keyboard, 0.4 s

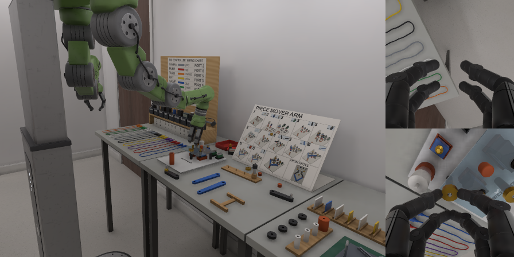R 13 412 1304, -20 98 5, -24 0 -97, 19, tips 18 -17 146, 18 18 146, -18 5 145, -18 -5 145. L -561 286 1522, 0 100 0, -98 0 -21, 30, tips 18 23 147, 18 -23 147, -18 -23 146, -18 23 147. Base. Camera 480, 0 25 97, 100 -2 0

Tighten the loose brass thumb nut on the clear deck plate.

R> d1 w3 e13 x16 L> x1
